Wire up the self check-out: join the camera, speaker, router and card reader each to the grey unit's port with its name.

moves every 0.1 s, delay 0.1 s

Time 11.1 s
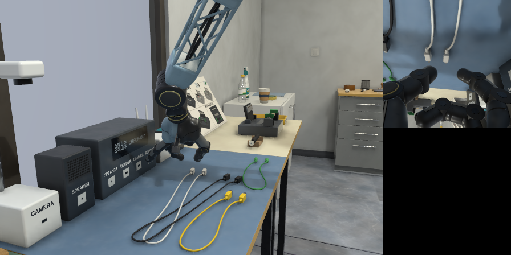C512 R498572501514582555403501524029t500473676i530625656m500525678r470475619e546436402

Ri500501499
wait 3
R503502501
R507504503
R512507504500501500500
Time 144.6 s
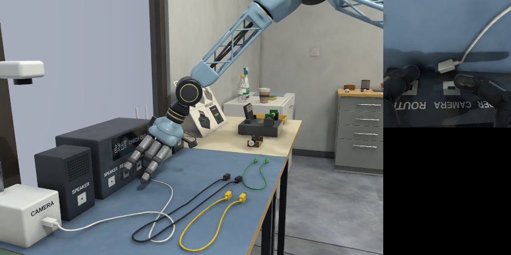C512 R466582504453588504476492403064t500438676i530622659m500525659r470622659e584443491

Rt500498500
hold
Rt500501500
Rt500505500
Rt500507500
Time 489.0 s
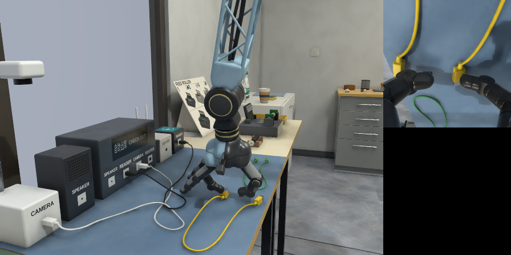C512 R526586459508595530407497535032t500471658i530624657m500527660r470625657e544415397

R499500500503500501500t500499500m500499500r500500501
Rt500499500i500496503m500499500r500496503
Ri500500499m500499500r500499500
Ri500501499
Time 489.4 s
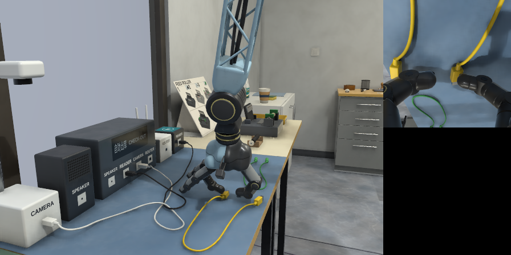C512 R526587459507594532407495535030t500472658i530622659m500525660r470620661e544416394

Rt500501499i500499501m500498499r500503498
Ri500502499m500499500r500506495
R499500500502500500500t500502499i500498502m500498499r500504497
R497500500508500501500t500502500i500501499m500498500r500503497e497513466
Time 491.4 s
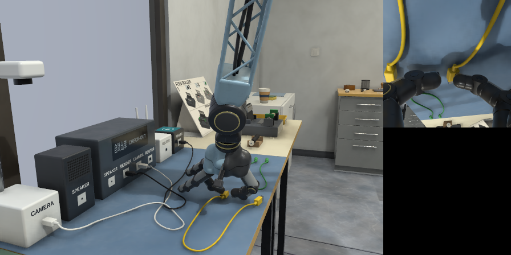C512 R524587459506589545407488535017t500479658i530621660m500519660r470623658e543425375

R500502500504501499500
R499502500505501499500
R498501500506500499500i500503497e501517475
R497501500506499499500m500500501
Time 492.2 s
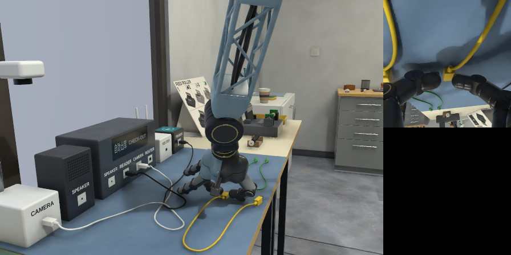C512 R523587460508584554407487535014t500479658i530618663m500516658r470623658e543434363

R499503500m500504503
R500504500m500505504
Rm500506505
hold
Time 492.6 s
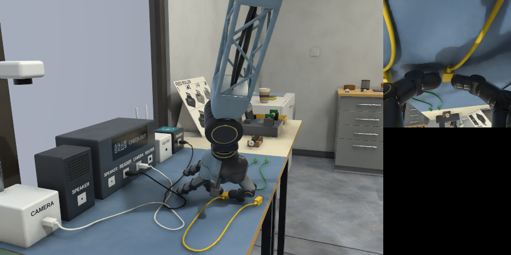C512 R523588460508584554407486534014t500479658i530619662m500516658r470623658e543434363

Rm500507505
Rm500507506
Rm500508506
Rm500508507
Rm500509507
R498503500500499499500
R498502500499499497500m500509507
R498502500499500496500m500510507
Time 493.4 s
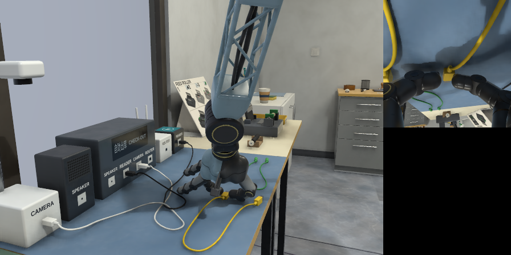C512 R523587460508584554407487534014t500479658i530619662m500517658r470623658e543434363

R499502501m500509507
Rm500502501
Ri500506494m500495496
Ri500504496m500493495
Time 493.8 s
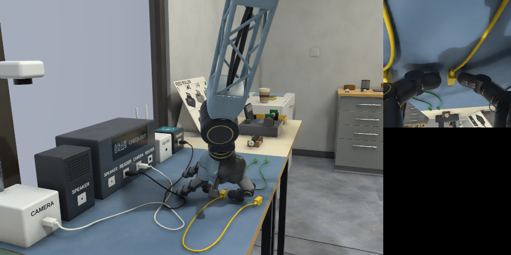C512 R522588460510584553407490534024t500479658i530619662m500526665r470623658e543434364

Ri500503497
hold
R500500500i500507494
Ri500508492
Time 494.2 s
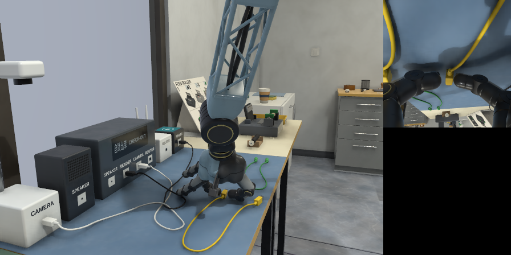C512 R522588460510584553407490534017t500479658i530618663m500519661r470623658e543434364

R500500500t500497500i500506494m500502499
R500498500t500494500i500504496m500505499
R500495500t500495500i500503497
R500491500i500503497m500503500
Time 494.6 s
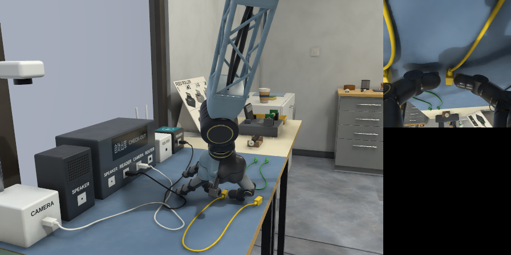C512 R522587460511584553407490534023t500476658i530621660m500522660r470623658e543433364

R501489500i500503497
R503488498499501501500i500503497
R507489494499503501500i500503497
R515490490497507503500i500503497
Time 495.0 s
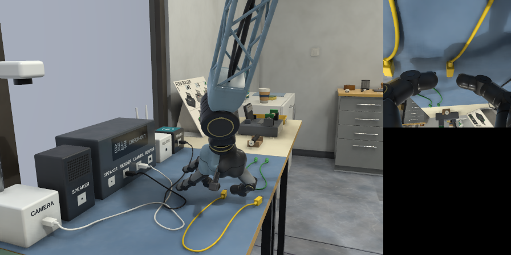C512 R523583459510585552407490535027t500474658i530620661m500524660r470623658e545428364

R523493487496511503500i500503497
R529497490496512504500i500503497
R530501493496511503500i500503497
R528503494496509503500i500503497
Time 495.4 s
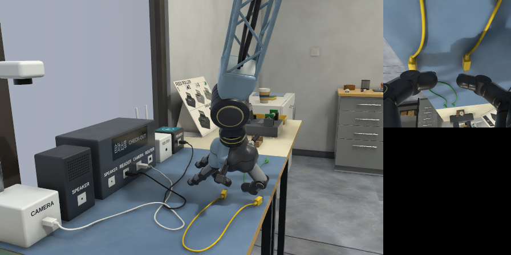C512 R533581455513587547413487548027t500474658i530618663m500524660r470623658e547421367

R523504495497507502500
R518504495498505501500
R512504494499503501500
R506503495499502501500i500506495
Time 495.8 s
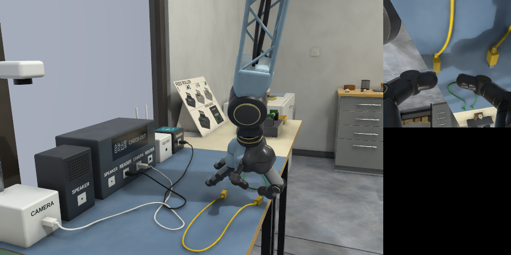C512 R542582452515589543418486556027t500474658i530616665m500524660r470623658e547419371

R504502496
R501501498
Ri500505496
Ri500505496
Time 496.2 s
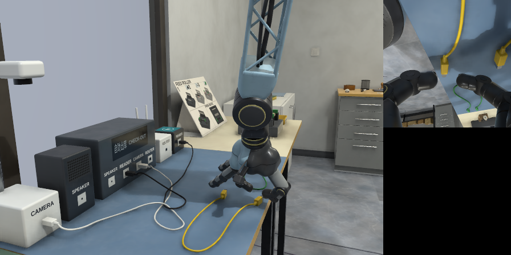C512 R543583451514590542419486557027t500474658i530618663m500524660r470623658e547418371

Ri500505496
Ri500504496
hold
hold
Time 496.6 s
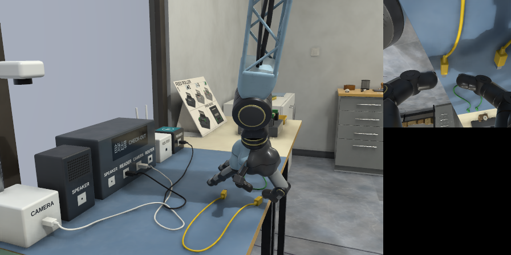C512 R543583451514590542419486557027t500474658i530622659m500524660r470623658e547418371

R500501500t500504500m500497500
R500502500t500505500m500496500
R500504500m500495500
R500505500t500504500m500496500
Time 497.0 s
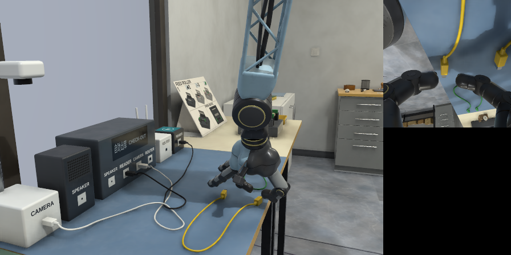C512 R543584451514590542419486557021t500477658i530621661m500521660r470623658e547419371

R499506500500501500500t500500499i500503497m500498499r500501499
R499506499t500502499i500500499m500496498r500498502
R499506499t500501500i500504496m500499500r500502498
R499504500t500499500i500505496m500499500r500502498
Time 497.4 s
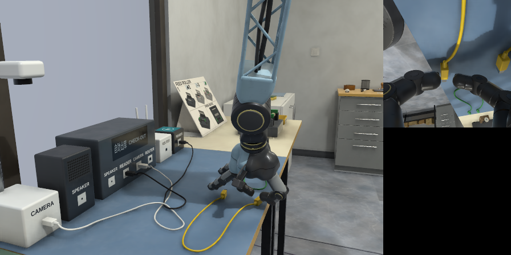C512 R542586451515590542420486558015t500479657i530618663m500517659r470622660e546421371

R499503501t500502499i500504497m500496499r500499500
Rt500500501i500506495m500500501r500502498
R500500500t500502500i500502498m500498500r500502498
Rt500500501i500503497m500503502r500505496
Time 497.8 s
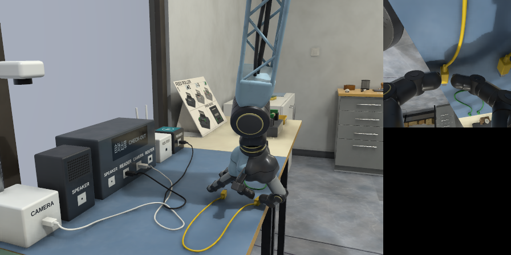C512 R542587451515590542420486558012t500480657i530622660m500515658r470619662e545422371

Rm500502501r500505496
Rt500502500m500499501
Rt500505500m500495500r500503497
Rt500505500
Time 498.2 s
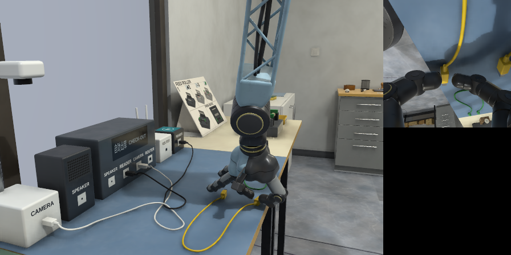C512 R542587451515590542420486558012t500481658i530621660m500516660r470624658e545422371

Rt500505500m500495500
Rt500499500m500499500
Rt500501499i500502498m500497498r500498501
Rt500502498i500499501m500495497r500493506
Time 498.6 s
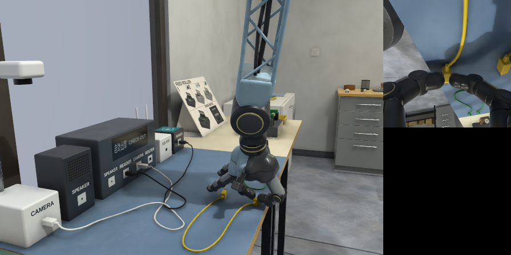C512 R542587451515590542420486558006t500484658i530621660m500513660r470624657e546422371

Ri500497503r500493506
Rt500503498i500496503r500493505
Ri500495504m500495498r500492506
Rt500504498i500495504m500494497r500492506
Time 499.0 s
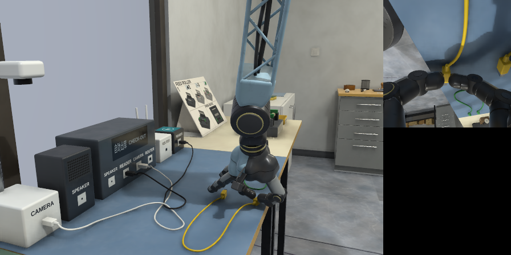C512 R542587451515590542420486558005t500484658i530618663m500512660r470617663e545422371

Ri500493505m500493497r500492505
Rm500494497r500492505
Rt500502499i500497502m500497499r500492505
R501501500i500499501r500495503
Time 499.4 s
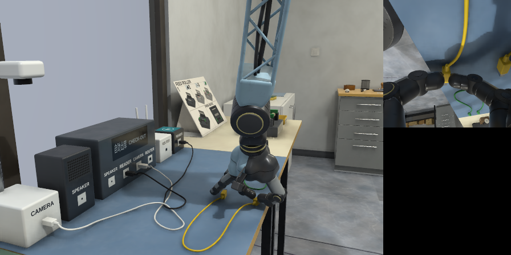C512 R542587451515590542420486558005t500484658i530610668m500512660r470607670e545422371

R502501500r500499501
R504501499i500501499r500502499
R505500499i500503498m500496498r500501499
R506500498t500503499i500502499m500495498r500498501
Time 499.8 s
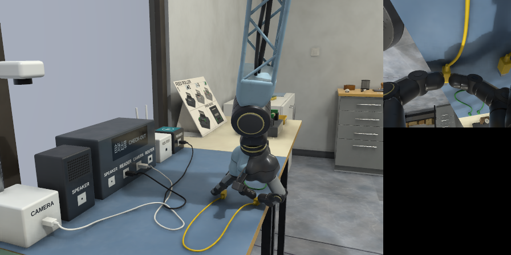C512 R543587451515590542420486558005t500484658i530609669m500512660r470605672e546422371

R507500498500501500500t500504498i500501499m500494497r500495502
R508500498i500498501r500493503
R508500499i500497502r500493503
R507500499t500502499i500496502m500496499r500498501
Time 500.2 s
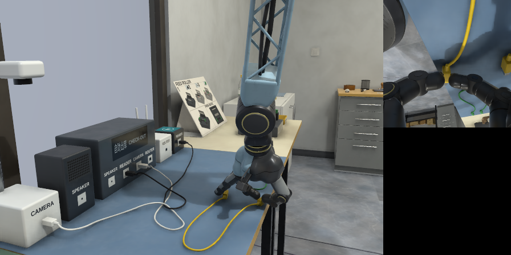C512 R545587450515590542420486559005t500484658i530610669m500512660r470600674e546421371

R506500498i500498501m500497499r500504498
R505500498i500500499r500507497
R504500499i500499500m500496498
R503500500i500497501
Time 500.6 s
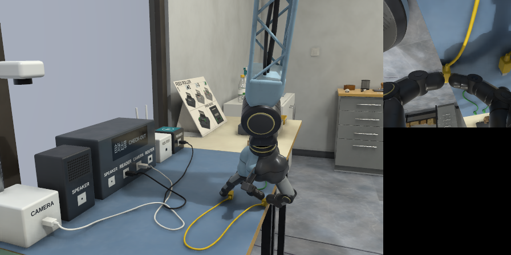C512 R548587449515590542420486559005t500484658i530607670m500512660r470602673e546421370

Rt500503499i500496502
Rr500499500
Rt500502499i500500501r500501499
Ri500501500r500502499
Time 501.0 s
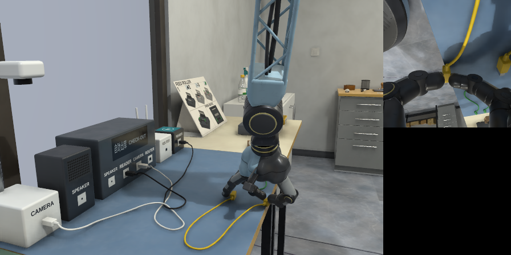C512 R549587449515590542420486559005t500484658i530604671m500512660r470604672e546421370

Ri500502499r500503498
hold
R500501500
R502501499
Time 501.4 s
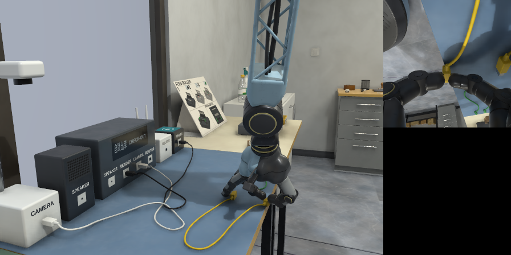C512 R548587449515590542420486559005t500484658i530606671m500512660r470606670e546421370

R503501499
R503501499t500503498r500500501
Ri500497502m500495498r500497502
Rt500504498i500494503m500494498r500494504
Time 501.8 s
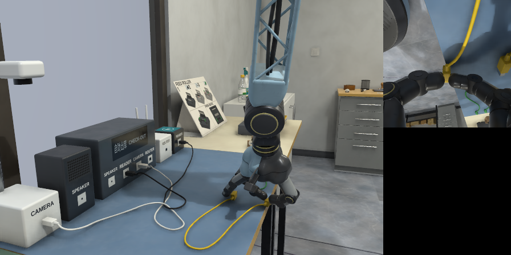C512 R549587449515590542420486559005t500484658i530607670m500512660r470607670e546421370

R500501500i500493504m500493497r500493504
Rt500505497i500493503r500493503
Ri500493503m500492496r500495502
Rr500496502
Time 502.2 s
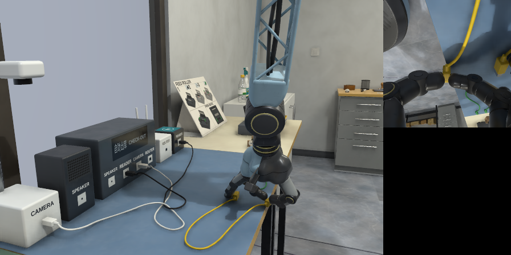C512 R549587449515590542420486559005t500484658i530601673m500512660r470600674e546421370

Rt500503498i500498501m500495498r500499501
Rt500501499i500502500m500498499r500501500
Rt500499500i500503499m500501500r500502499
hold
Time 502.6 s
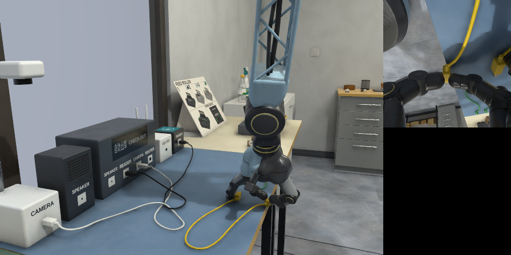C512 R549587449515590542420486559005t500484658i530597675m500512660r470597676e546421370

Rt500498500m500502500
hold
Rt500496500m500504500
Rt500493500i500509495m500507500r500510495
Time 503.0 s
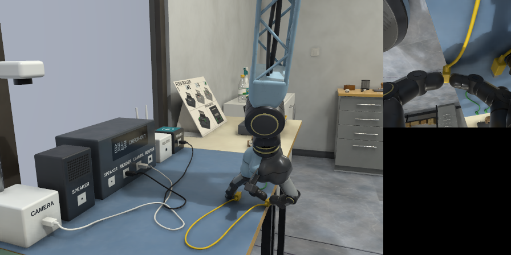C512 R549587449515590542420486559008t500482658i530599674m500514660r470598675e546421370

Rt500492500i500516490m500509500r500516490
Rt500495500i500516490r500516490
Ri500515489r500515489
Rt500499500i500511492r500512491
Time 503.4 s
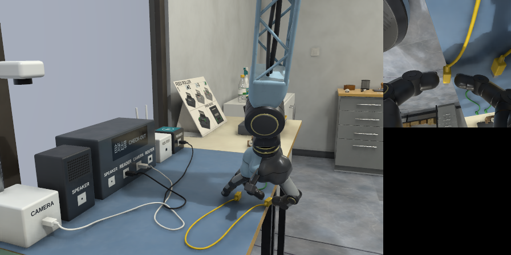C512 R549587449515590542420486559024t500475658i530615665m500522660r470614666e546421370

Ri500508494r500508493
hold
Ri500501499r500502498
hold
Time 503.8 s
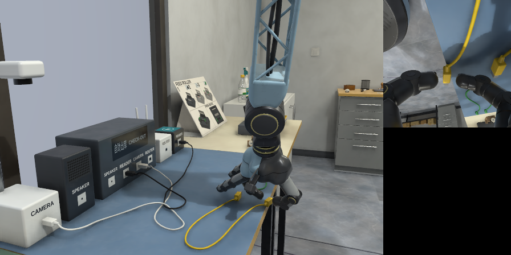C512 R549587449515590542420486559026t500475658i530624658m500523660r470623658e546421370

Ri500502498
hold
R500499500t500496500m500504500
R501498500m500505500
R501497500t500496500
R501496499
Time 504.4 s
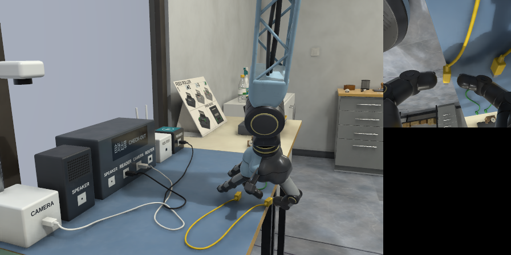C512 R549587449515590542420486559031t500472658i530623659m500526660r470624657e546421370

R501495499
R501495500
R501496500
R501497500
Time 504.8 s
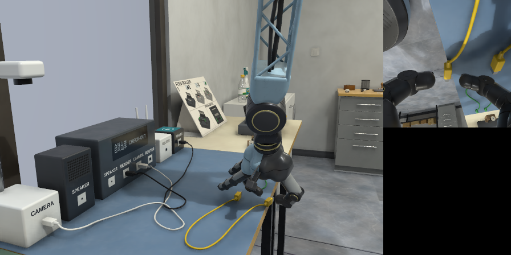C512 R550585449515590542420486559035t500470658i530623659m500528660r470624657e547419370

R501498500
hold
hold
hold
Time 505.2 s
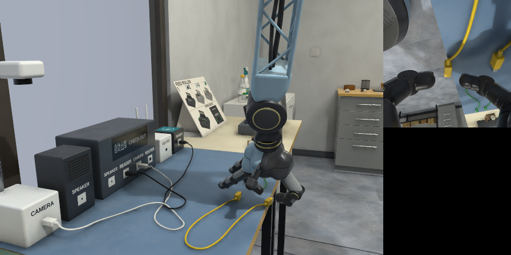C512 R550584449515590542420486559035t500470658i530623659m500528660r470624657e548418370

hold
Re500502495
hold
Re501504491
hold
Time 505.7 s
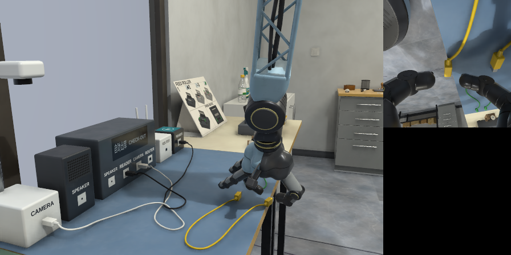C512 R550584449515590542420486559035t500470658i530623659m500528660r470624657e548419368

Re501505490
R500499500
Re500506489
hold
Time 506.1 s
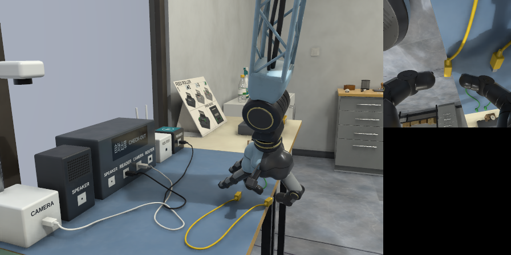C512 R550584449515590541420486559035t500470658i530623659m500528660r470624657e548421364

Rt500503500i500502498m500499500e501507488
R499499500501500502500t500502500
R499498499503501504500t500504499i500501499m500497499r500498502
R499497497505501507500t500501500i500503497m500499500r500501500
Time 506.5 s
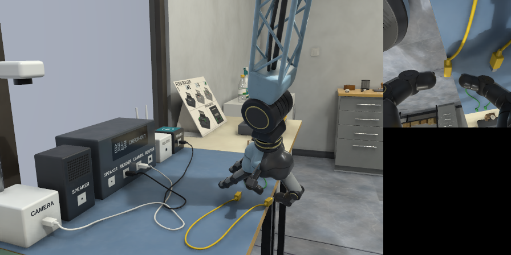C512 R550584449513589543421483559031t500473657i530622660m500527660r470624657e549422361

R499497496507500509500t500499500i500503497
R500498495509500511500t500501500i500502498m500498500r500499501
R501499496510500512500t500502499i500499501m500494498r500495504
R502500497510500512500t500500501i500504497m500499500r500501499
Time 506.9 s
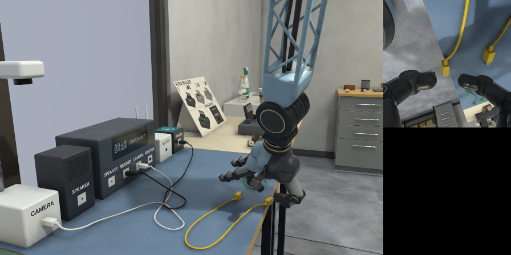C512 R549583447501585553425466557028t500473657i530620661m500524659r470622660e551422357

R502500497509500512500t500500501
R504501497509500512500m500501502r500505496
R504501497509500513500i500503497m500500501r500504496
R504501497510500513500r500502498
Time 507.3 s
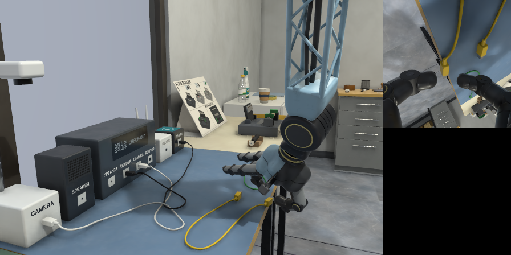C512 R550583446487577563433447551028t500473658i530623659m500524660r470623658e550425355

R504501497510500512500
R504502497510499512500i500504497
R504503498510499512500
R504504499510500513500i500502498
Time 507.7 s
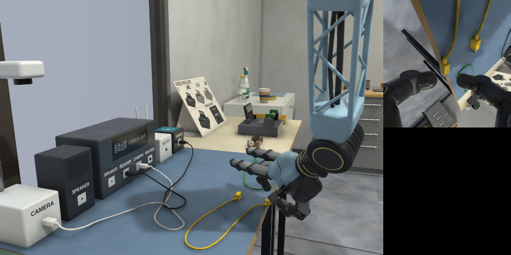C512 R552583446475564572443430543028t500473658i530624657m500524660r470624657e550436345

R503504497510500513500
R503504497510500512500
R502504498510499512500
R502505499510500512500
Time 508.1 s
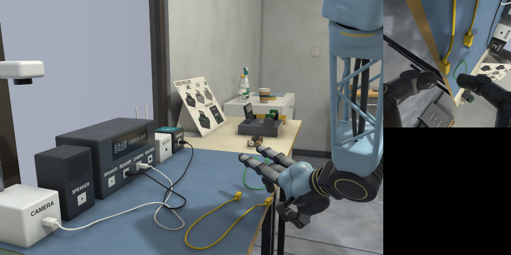C512 R552584445465549580457416533028t500473658i530625657m500524660r470624657e553452334

R502505499510500512500
R501505499510500512500
R502505499510500513500
R501505499510500513500
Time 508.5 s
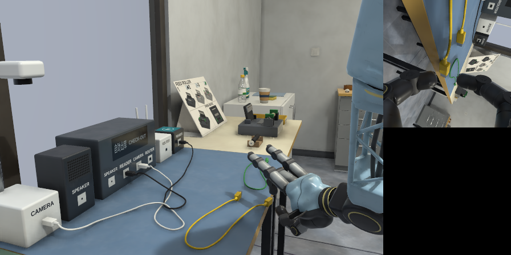C512 R553586445459534585471407522028t500473658i530625657m500524660r470624657e556465327

R501505499510499512500
R501505500510499512500
R501505500510500512500
R500505501510500512500
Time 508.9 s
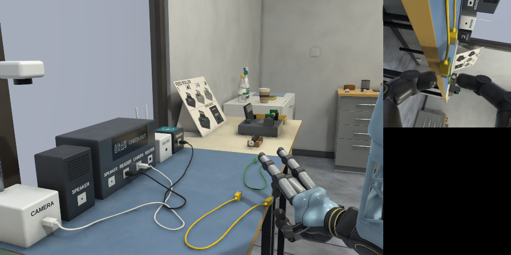C512 R553587444454512588490401508028t500473658i530625657m500524660r470624657e562485320

R499505501509500512500
R500505501509500512500
R500504500508500511500
R500503501507500509500
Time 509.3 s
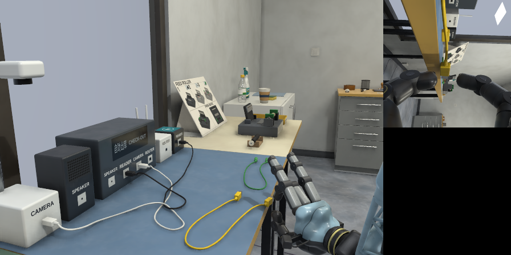C512 R553589445454493588506400496028t500473658i530625657m500524660r470624657e565499320

R499502501505500506500
R499501501503500503500
hold
hold
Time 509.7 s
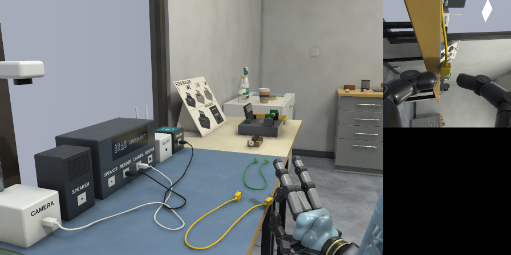C512 R553589445454486588512401491028t500473658i530625657m500524660r470624657e566504320

R499500501t500502500m500498500
R498500501t500505500m500495500
R497500502
R497500502t500502499i500499501m500497499r500499501
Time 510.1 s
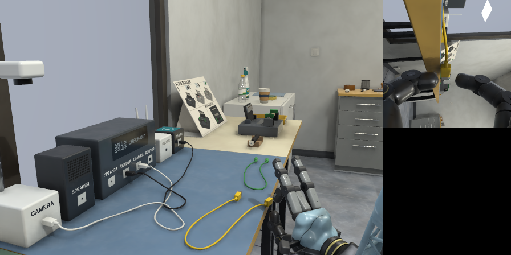C512 R552589445454486588512401491021t500477658i530625657m500520660r470624657e565504321

R496500503i500500499m500499500r500500499
R496500503t500499500i500500499r500500499
R496500503t500501499i500499501m500497499r500499501
R497500503t500501500i500501500m500499500r500501499
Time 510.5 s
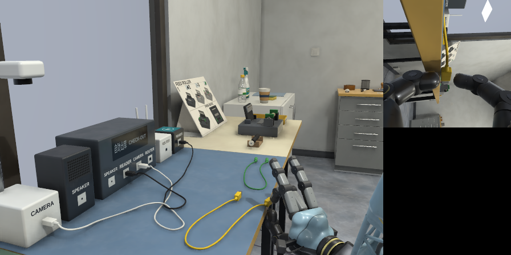C512 R550589446454486588512401491019t500477658i530624657m500519660r470624657e564504322

R497499502m500498500r500501500
R498500502t500501501m500501501
Rt500501501
Rt500501501m500501500
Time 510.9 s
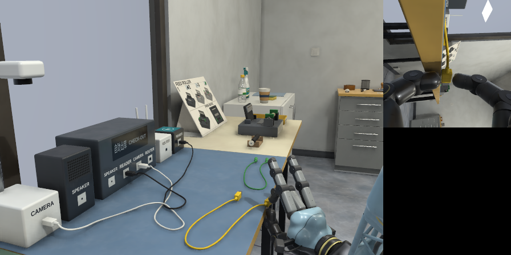C512 R550589447454487588512401491017t500479657i530625657m500519660r470625657e564504322

R498499501
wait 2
R498498501499500498500
R497498501497500496500t500500502
R497498502495500495500e498485497
